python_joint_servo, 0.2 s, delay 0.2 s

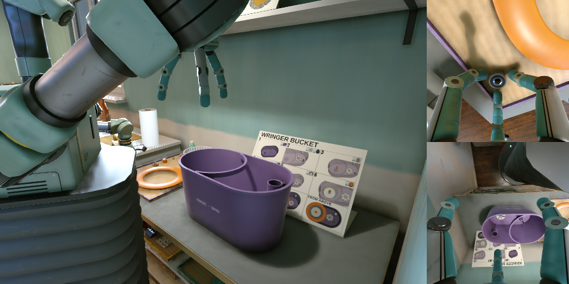R joints 124 31 -77 105 -106 140 120, 361 -127 1280, 0 0 -100, 0 100 0, 142, tips 0 -82 147, 71 41 147, -71 41 147. L joints 115 130 -126 112 -140 97 -98, 117 595 823, 0 0 -100, 54 -84 0, 44, tips 0 30 147, 26 -15 147, -26 -15 146. Torso joints 397. Base. Camera 269 -629 1332, 23 93 -29, 97 -25 -1
right.servo_j([2.159, 0.548, -1.341, 1.839, -1.852, 2.449, 2.096])
right.gripper.move(0.142)
right.move_thumb(0.000, -0.082, 0.147)
right.move_index(0.071, 0.041, 0.147)
right.move_middle(-0.071, 0.041, 0.147)
left.servo_j([2.003, 2.263, -2.204, 1.951, -2.447, 1.692, -1.713])
left.gripper.move(0.044)
left.move_thumb(0.000, 0.030, 0.147)
left.move_index(0.026, -0.015, 0.147)
left.move_middle(-0.026, -0.015, 0.146)
torso.move(0.397)
base.move(0.000, 0.000, 0.000)

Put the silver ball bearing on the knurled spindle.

left.servo_j([2.008, 2.265, -2.215, 1.946, -2.448, 1.682, -1.712])
left.gripper.move(0.038)
left.move_thumb(0.000, 0.024, 0.147)
left.move_index(0.022, -0.012, 0.147)
left.move_middle(-0.022, -0.013, 0.146)
